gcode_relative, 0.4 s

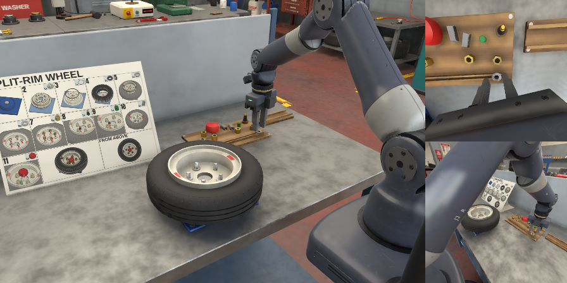R 611 -77 44, 0 0 -100, 22 -98 0, 30. Base. Camera -202 661 573, 73 -49 -48, -55 -83 2

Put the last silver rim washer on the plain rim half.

G91 G1 X-0.1 Y-0.2 Z-12.4
